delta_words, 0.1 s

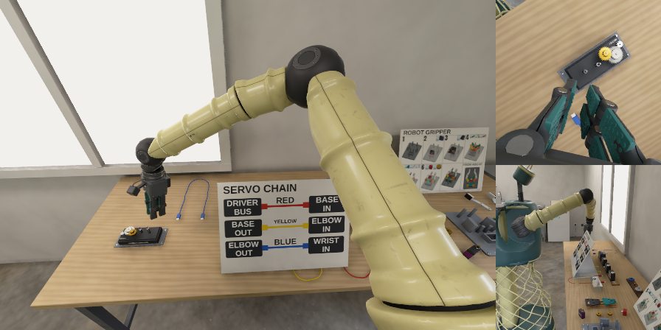R -325 550 465, -16 98 -15, -68 0 74, 18. Base. Head -6 37. Camera 1493, 0 60 80, 100 0 0

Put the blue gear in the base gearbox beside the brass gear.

R right 51 up 10 away 23 cw 1 tipright 1 B500500500 E501500
